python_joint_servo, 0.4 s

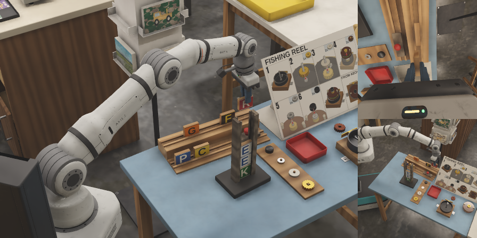R joints 27 64 45 -2 66 18, 730 -352 915, 6 -7 -100, 70 71 -1, 12. Torso joints 511. Base. Camera -924 -716 2177, 73 27 -63, 33 -94 -3
arm.servo_j([0.473, 1.119, 0.782, -0.037, 1.160, 0.321])
arm.gripper.move(0.012)
torso.move(0.511)
base.move(0.000, 0.000, 0.000)

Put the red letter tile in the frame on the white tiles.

arm.servo_j([0.537, 0.873, 1.080, -0.029, 1.104, 0.227])
arm.gripper.move(0.000)
